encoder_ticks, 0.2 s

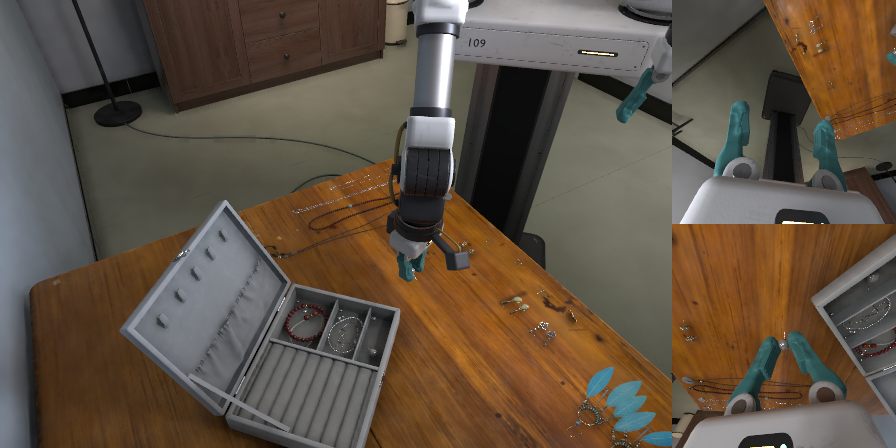R joints -2 67 4 80 -8 33 -54, 519 -145 787, -1 -2 -100, 90 -43 0, 10. L joints -14 11 -7 121 2 48 6, 402 135 1033, 0 0 -100, 0 -100 0, 72. Torso joints 703. Camera 1028 -94 1357, -69 -24 -68, -30 95 -3
2025,2811,2090,2961,1954,2429,1434,10,1894,2176,1974,3423,2067,2594,2117,72,703

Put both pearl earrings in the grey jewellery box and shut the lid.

2077,2896,2131,2768,1918,2511,1291,0,1894,2177,1974,3422,2067,2594,2117,72,703
